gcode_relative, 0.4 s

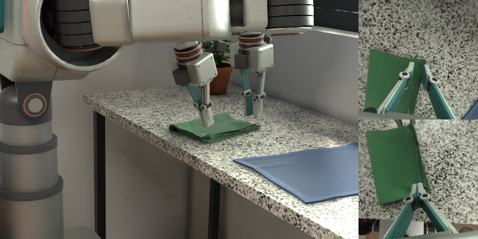R 441 -138 54, 37 8 -93, 21 -98 0, 0. L 611 -104 52, 14 3 -99, 23 -97 0, 20. Camera -355 -1319 443, 50 82 -26, 86 -51 3

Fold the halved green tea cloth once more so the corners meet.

T1 G91 G1 X0.1 Y-0.9 Z-13.9
T2 G91 G1 X-0.1 Y-0.9 Z-13.3 A0.0 B0.0 C0.0 S0.0
